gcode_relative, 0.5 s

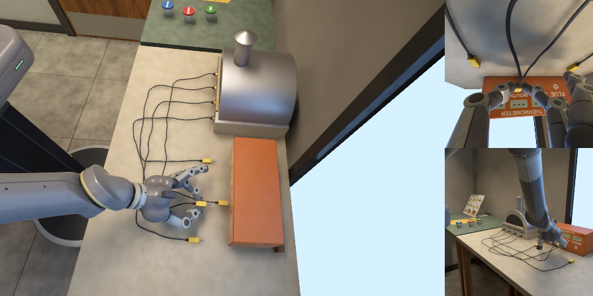R 659 -131 71, 69 20 -70, -19 98 8, 10, tips 0 -19 175, 30 95 176, 0 14 177, -30 95 176. Camera 699 -285 738, 1 46 -89, 99 15 9

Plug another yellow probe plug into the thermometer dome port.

G91 G1 X9.5 Y44.0 Z-5.7 A-0.8 B0.5 C1.0 S0.0
